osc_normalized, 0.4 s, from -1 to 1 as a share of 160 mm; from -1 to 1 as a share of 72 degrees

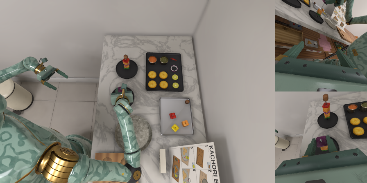R 507 -238 145, 64 44 -62, 56 -83 0, 34. L 415 149 68, -3 -94 -33, -92 -10 39, 110. Base. Camera 183 -487 1039, 36 16 -92, 43 -90 1

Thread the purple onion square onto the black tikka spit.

[0.003, 0.003, -0.251, 0.000, 0.000, 0.000, 0.45, 0.000, 0.000, 0.000, 0.000, 0.000, 0.000, -1.00, 0.000, 0.000, 0.000]
